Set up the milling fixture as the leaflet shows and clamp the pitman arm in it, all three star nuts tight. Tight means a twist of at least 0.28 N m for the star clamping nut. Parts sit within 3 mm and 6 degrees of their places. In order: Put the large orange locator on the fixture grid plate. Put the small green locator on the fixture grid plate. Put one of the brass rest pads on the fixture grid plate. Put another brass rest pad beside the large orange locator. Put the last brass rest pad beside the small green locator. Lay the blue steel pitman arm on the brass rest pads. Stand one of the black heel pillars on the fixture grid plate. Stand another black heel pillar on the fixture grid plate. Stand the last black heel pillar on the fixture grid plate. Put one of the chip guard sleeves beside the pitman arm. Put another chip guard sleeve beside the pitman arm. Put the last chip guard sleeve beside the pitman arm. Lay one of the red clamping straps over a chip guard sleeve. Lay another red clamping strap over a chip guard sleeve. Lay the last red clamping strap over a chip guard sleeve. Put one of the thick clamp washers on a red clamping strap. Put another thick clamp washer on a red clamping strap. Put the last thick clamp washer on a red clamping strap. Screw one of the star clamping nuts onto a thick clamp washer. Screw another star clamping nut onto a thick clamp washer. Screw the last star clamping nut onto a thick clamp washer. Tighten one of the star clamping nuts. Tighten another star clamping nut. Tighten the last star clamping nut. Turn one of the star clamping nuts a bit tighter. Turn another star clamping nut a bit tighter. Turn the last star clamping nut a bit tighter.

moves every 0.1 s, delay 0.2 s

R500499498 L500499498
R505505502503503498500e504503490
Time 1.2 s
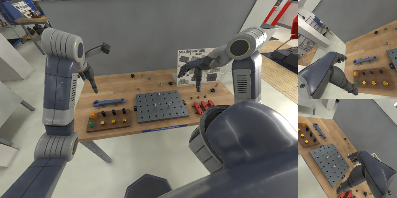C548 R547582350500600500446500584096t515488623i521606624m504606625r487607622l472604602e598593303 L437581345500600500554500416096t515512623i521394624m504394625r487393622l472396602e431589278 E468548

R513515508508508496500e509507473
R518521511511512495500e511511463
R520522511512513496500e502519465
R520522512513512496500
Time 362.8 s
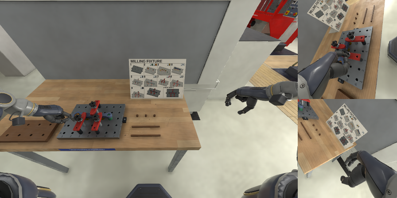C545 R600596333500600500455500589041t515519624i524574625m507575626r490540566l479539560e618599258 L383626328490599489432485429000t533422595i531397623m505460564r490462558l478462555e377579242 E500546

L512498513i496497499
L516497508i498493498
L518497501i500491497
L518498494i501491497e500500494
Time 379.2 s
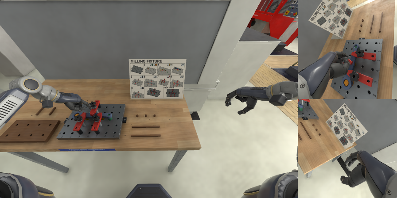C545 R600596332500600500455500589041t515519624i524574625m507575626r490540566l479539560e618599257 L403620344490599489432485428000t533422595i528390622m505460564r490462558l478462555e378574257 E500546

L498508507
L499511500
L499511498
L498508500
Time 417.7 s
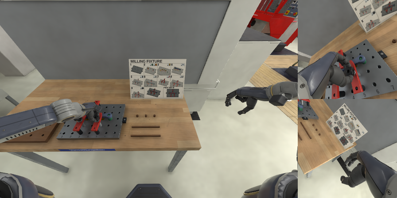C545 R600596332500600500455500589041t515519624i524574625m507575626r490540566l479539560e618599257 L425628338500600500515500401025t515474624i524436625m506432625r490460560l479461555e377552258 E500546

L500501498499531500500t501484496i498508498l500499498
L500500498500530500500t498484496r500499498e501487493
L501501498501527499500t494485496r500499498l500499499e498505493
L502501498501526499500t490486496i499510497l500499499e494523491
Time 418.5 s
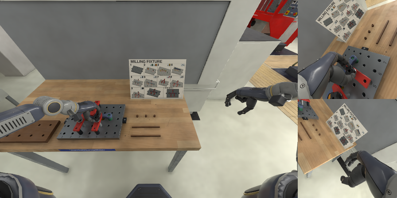C545 R600597332500600500455500589041t515519624i524574625m507575626r490540566l479539560e618600257 L425629339499600500442500419023t525473624i523435625m505435625r490458556l478458551e375560250 E500546

L503501497499542500500
L503501496500542500500e508513530
L503500495500532500500t488486496
L503500494499517500500
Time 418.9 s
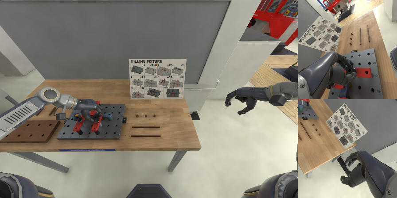C545 R600597332500600500455500589041t515519624i524574625m507575626r490540566l479539560e618599256 L425628339500600501408501461021t531471623i523434626m504437625r490457556l478458551e377571258 E500546

hold
L502500493
L502500493499504500500t487488497m501503498
Lt488491499i500508498m501501499r500500501l500500501
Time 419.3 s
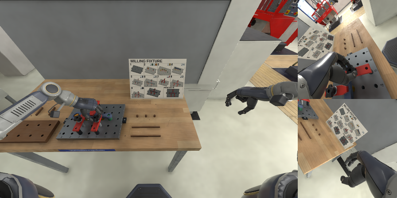C545 R600596332500600500455500589041t515519624i524574625m507575626r490540566l479539560e618599256 L425628339500600501404501472020t534470622i522434625m504438624r490457556l478458551e378571260 E500546

Lt487501501i501499499m502493500r500502504l500500503
Lt487513502i501490500m502485501r500503508l501502506
Lt486517502i501488500m502483501r500501505l501502506
Lt489517501i501488500m501489500r500500502l501502505
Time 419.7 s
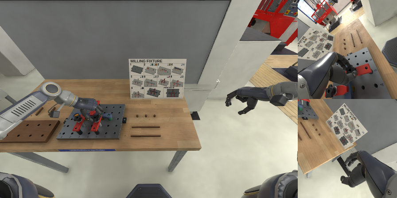C545 R600596332500600500455500589041t515519624i524574625m507575626r490540566l479539560e618599256 L426628338501600500403501474027t529473623i523430625m505431625r490459560l478459554e378571261 E500546

Lt489509500i500495500m501495500r500500502
Lt493502500i500499500m501499500
Lt497498500r500500502l500500501
Lr500500502
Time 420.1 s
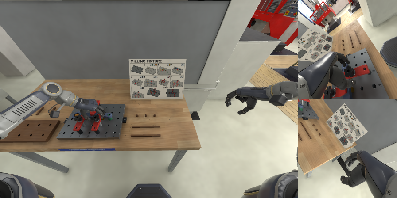C545 R600596332500600500455500589041t515519624i524574625m507575626r490540566l479539560e618599257 L425628339501600500403501476054t515489624i523420625m506420625r490459564l479461559e378571262 E500546

L500498498
L500498498
L500497498
L500491499
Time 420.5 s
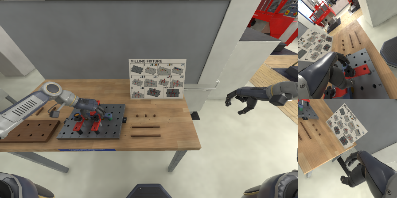C545 R600596332500600500455500589041t515519624i524574625m507575626r490540566l479539560e618599257 L425628338500600500403500476051t515486624i523420625m506420625r490459566l478461560e378571262 E500546

L499482500500498500500
L499481501500493500500
L498488503500486500500e497490493
L498494505500482500500e497491492
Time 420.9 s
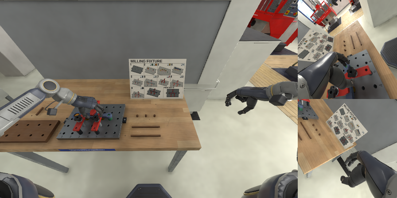C545 R600596332500600500455500589041t515519624i524574625m507575626r490540566l479539560e618599257 L425622339500600500404500471051t515486624i523420625m506420625r490459566l478461560e378568261 E500546

L497497506500481500500e497492491
L496499506500481500500
L496499506500481500500
L496499506500481500500
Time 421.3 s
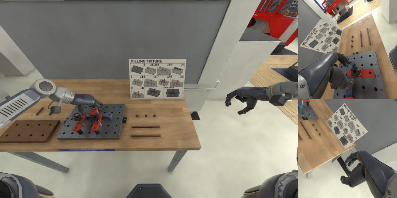C545 R600596332500600500455500589041t515519624i524574625m507575626r490540566l479539560e618599257 L424621342500600500416500446051t515486624i523420625m506420625r490459566l478461560e376565257 E500546

L496499506501481500500e499489496
L496499506501481500500e499487497
L496499506500481500500e500486500
L496499506500481500500e501483502
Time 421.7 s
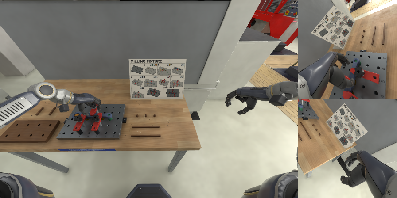C545 R600597332500600500455500589041t515519624i524574625m507575626r490540566l479539560e618599257 L422621345500600500435500424051t515486624i523420625m506420625r490459566l478461560e376560254 E500546

L496500506501481500500e502480503
L496500506501481500500e503480505
L496500506500481500500e504480508
L496501506500481500500e505480510
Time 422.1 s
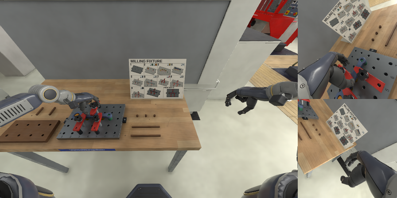C545 R600596332500600500455500589041t515519624i524574625m507575626r490540566l479539560e618599257 L420621348500600500460500408051t515486624i523420625m506420625r490459566l478461560e376552255 E500546

L496501506500481500500e506480511
L496500506500481500500
L497500506500481500500e503498510
L496500506500481500500e500509508
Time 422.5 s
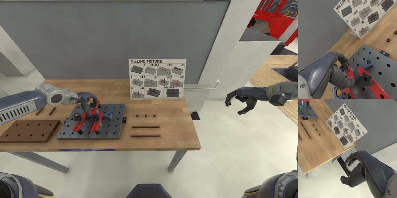C545 R600597332500600500455500589041t515519624i524574625m507575626r490540566l479539560e618599257 L418621351500600500487500401051t515486624i523420625m506420625r490459566l478461560e379544260 E500546

L496500507500481500500e502507512
L496499507501480500500e504502514
L496500506500480500500e505500515
L496500505500481500500
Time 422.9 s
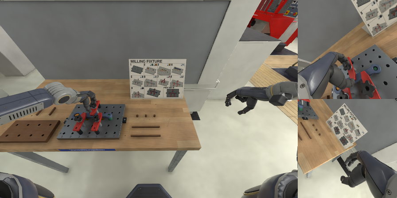C545 R600596332500600500455500589041t515519624i524574625m507575626r490540566l479539560e618599257 L416621354500600500516500401051t515486624i523420625m506420625r490459566l478461560e380546264 E500546

L496500506500481500500
L497499506500481500500
L498499506500481500500
L497500506500481501500e510498520
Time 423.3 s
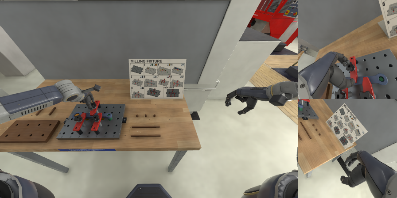C545 R600596332500600500455500589041t515519624i524574625m507575626r490540566l479539560e618599257 L415621357500600500544500410051t515486624i523420625m506420625r490459566l478461560e382547271 E500546

L497500505500481501500
L496500505500481500500
L497501506500481500500
L496504506500483500500
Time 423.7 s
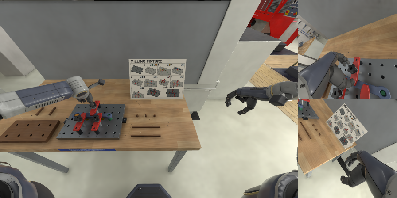C545 R600596332500600500455500589041t515519624i524574625m507575626r490540566l479539560e618599257 L413622360500600501568500427051t515486624i523420625m506420625r490459566l478461560e386548279 E500546

L497508505500486500500
L498513502500491500500e508505512
L500515500500496500500e506506509
L500510500
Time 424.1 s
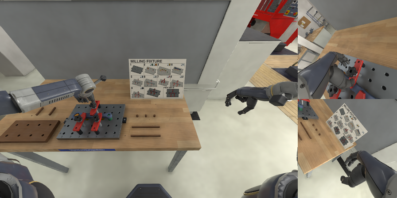C545 R600596332500600500455500589041t515519624i524574625m507575626r490540566l479539560e618599256 L412625362500600500582500442051t515486624i523420625m506420625r490459566l478461560e390550285 E500546

L500504499
hold
hold
Lt500499500i500501500
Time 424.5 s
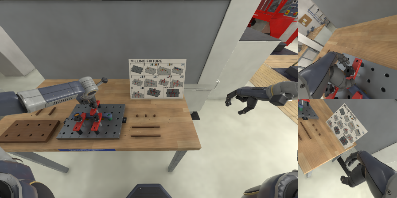C545 R600596332500600500455500589041t515519624i524574625m507575626r490540566l479539560e618599257 L412628363500600500582500443051t515486624i523420625m506420625r490459566l478461560e390552286 E500546

Lt500495500i500505500m500505500
hold
Lt500495500i500505500m500505500
Lt500496500i500505500m500505500
Lt500496500i500505500m500505500
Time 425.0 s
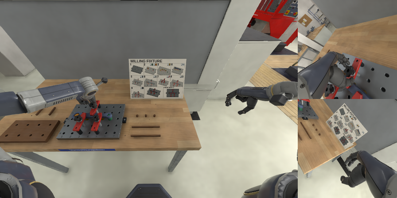C545 R600596332500600500455500589041t515519624i524574625m507575626r490540566l479539560e618599257 L412628363500600500582500443042t515482624i523425625m506425625r490459566l478461560e390552286 E500546

Lt500496500i500505500m500505500
Lt500496500i500505500m500505500
Lt500496500i500500499m500499500
Lt500496500i500499500
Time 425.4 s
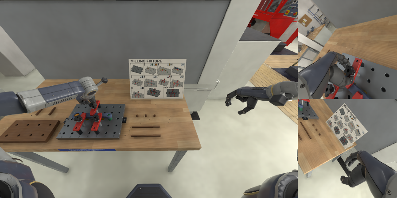C545 R600596332500600500455500589041t515519624i524574625m507575626r490540566l479539560e618599257 L412628363500600500582500443032t515477624i524430626m506430625r490459566l478461560e390552286 E500546

Lt500496500
Lt500496500
Lt500495500
L500500499t500497499i500503499m500502499
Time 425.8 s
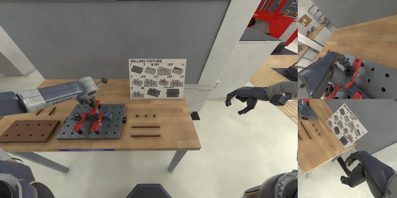C545 R600596332500600500455500589041t515519624i524574625m507575626r490540566l479539560e618599257 L412628363500600500582500443029t515472625i524428626m506428625r490459566l478461560e390552286 E500546

Lt500491498i499507499m500505499r500500498l501500498
Lt501485495i499509498m500508498r500500497
Lt501484495i499509498m500508498l501500497
Lt502484495i499509498m500508498r500500497
L499499499500510500500r500500497l501500497
L499499499500526500500
L499499499500536500500r500500497l500500498e484496475
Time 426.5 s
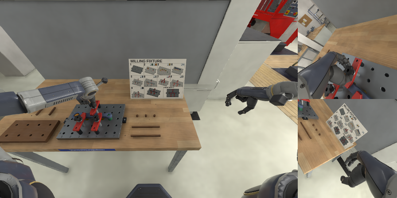C545 R600596332500600500455500589041t515519624i524574625m507575626r490540566l479539560e618599257 L412628362500600500579500438025t516471624i524432625m506430625r490460561l479461556e389552285 E500546

L499499500500539500500t499484495l500500498
L500499500501539500500e486498474
L501500500501539499500t496484495r500499498l500499498e490497479
L501500500500537499500e494494485
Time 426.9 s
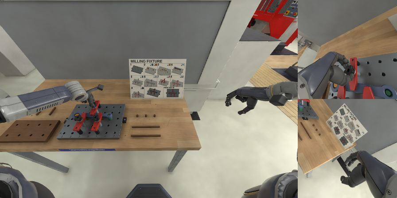C545 R600596332500600500455500589041t515519624i524574625m507575626r490540566l479539560e618599257 L412628363500600500534500406024t519471624i524432625m506431625r490460559l479461553e383551274 E500546

L501500500500533500500
L502500500501531500500t493485495r500499499l500499499
L502500500501531500500t490484495
L502500499500531500500e496548493
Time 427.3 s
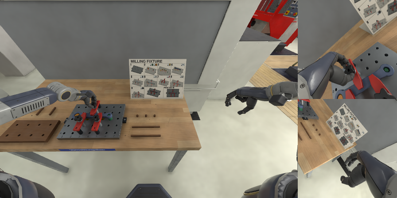C545 R600596333500600500455500589041t515519624i524574625m507575626r490540566l479539560e618599257 L411628363500600500486500401024t523471624i523432625m505432625r490459557l478460552e380552268 E500546

L503500499500528499500t486484495r499499499l500499499
L503500498500518499500
hold
L504500498
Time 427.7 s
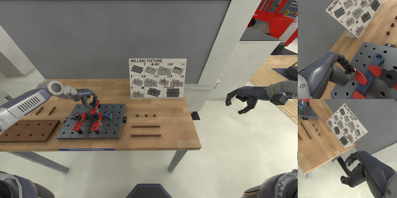C545 R600596332500600500455500589041t515519624i524574625m507575626r490540566l479539560e618599257 L411628363501600501453501412023t525471624i523432625m504433625r490458556l478458551e379566266 E500546

hold
L504500498500506500500
L503500498500519500500
L504500498499526500500
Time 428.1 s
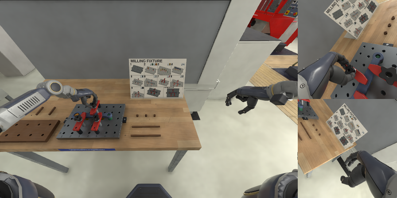C545 R600596332500600500455500589041t515519624i524574625m507575626r490540566l479539560e618599257 L411628363501600501451501413023t525471624i523432625m504433625r489457556l478458551e379567266 E500546

L504500497499519500500
hold
hold
Lt488487496i500507498m501503498
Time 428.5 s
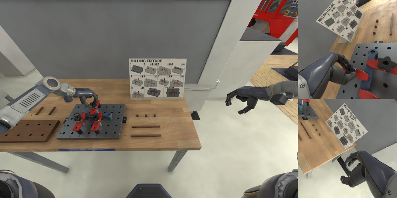C545 R600596332500600500455500589041t515519624i524574625m507575626r490540566l479539560e618599257 L411628363501600501433501426023t528470624i523431625m504434625r489457556l478458551e381571269 E500546

Lt494494499i500503499m501501499
Lt500501500i500500501m501500500
Lt499502500i500499500m500498500
Lt498504500i500497500m500497500
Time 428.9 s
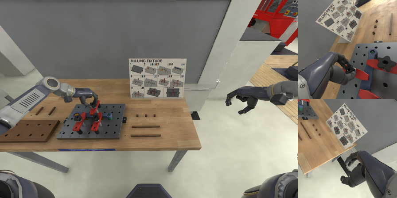C545 R600596332500600500455500589041t515519624i524574625m507575626r490540566l479539560e618599257 L411628363500600501433501426023t530470624i523430625m504433624r489457556l478458551e381571269 E500546

Lt498505500i500496499m500495500
Lt493513501i500490500m501487501r500502502l500501501
Lt490514501m501484501r500502506l501502505
Lt490510500i501496500m503488500r500500505l501501504
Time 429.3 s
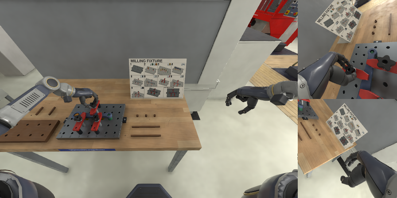C545 R600596332500600500455500589041t515519624i524574625m507575626r490540566l479539560e618599257 L412628363501600501432501427035t527476624i523425625m503428625r489458556l478458551e381571269 E500546

Lt493504500m502497500r500500503l501502504
Lt496501500m502502500r500500502l501501504
Lt497500500r500500502l500501504
L500498499r500500502
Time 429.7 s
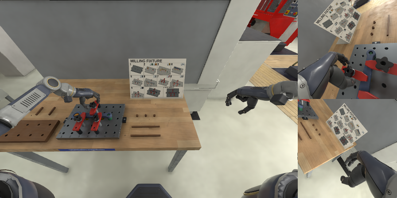C545 R600596332500600500455500589041t515519624i524574625m507575626r490540566l479539560e618599257 L412628363501600500431500428052t517486624i524420625m506418625r490459562l479461556e381571269 E500546

L500497499r500500502
L500496499r500500502l501500501
L499490498
L498480497r500500501
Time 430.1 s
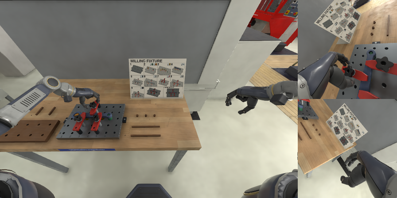C545 R600596332500600500455500589041t515519624i524574625m507575626r490540566l479539560e618599257 L412627363501600500431500428051t515486624i524420625m506420625r490459564l478461559e381571270 E500546

L487478491502498499500r500501501e494489488
L473481482503497498500
L461486474503496498500
L457490471504496497500
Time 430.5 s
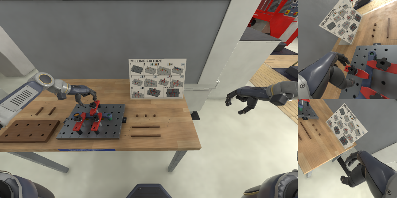C545 R600596332500600500455500589041t515519624i524574625m507575626r490540566l479539560e617599256 L406619359502600502433503426051t515486624i524420625m506420625r490460566l479461560e378568263 E500546

L455490471504496497500e494506465
L456490472503496497500e496502470
L456489473503496497500e498502473
L456488473503496497500e499502477
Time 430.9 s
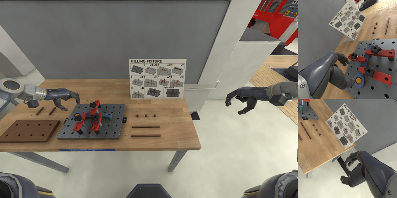C545 R600596332500600500455500589041t515519624i524574625m507575626r490540566l479539560e618599257 L387615347505599508438510422051t515486624i524420625m506420625r490460566l479461560e376571248 E500546

L456489473504496497500e500502479
L457490473504496497500e500501483
L457491473503495497500e500499487
L456490473503495497500
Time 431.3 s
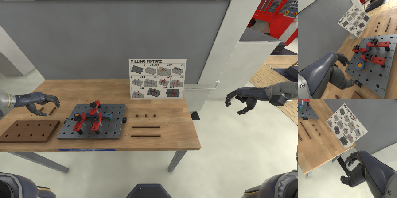C545 R600596333500600500455500589041t515519624i524574625m507575626r490540566l479539560e618599257 L368611335510598515444518419051t515486624i524420625m506420625r490460566l479461560e376572238 E500546

L456490473503496497500
L457492474503497498500
L470494481502498499500
hold
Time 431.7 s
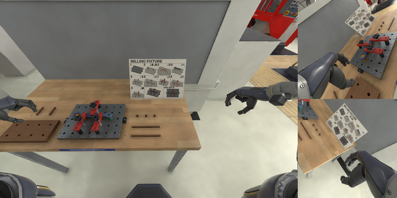C545 R600596333500600500455500589041t515519624i524574625m507575626r490540566l479539560e618599257 L349607324513597521450524417051t515486624i524420625m506420625r490460566l479461560e376571236 E500546

L500499498
hold
hold
hold
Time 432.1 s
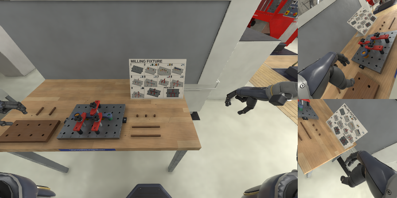C545 R600596333500600500455500589041t515519624i524574625m507575626r490540566l479539560e618599257 L346606322513597521450525417051t515486624i524420625m506420625r490460566l479461560e376571237 E500546

hold
hold
hold
hold
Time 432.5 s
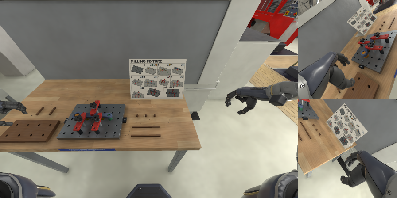C545 R600596333500600500455500589041t515519624i524574625m507575626r490540566l479539560e618599257 L346606322513597521450525417051t515486624i524420625m506420625r490460566l479461560e376571237 E500546

hold
hold
hold
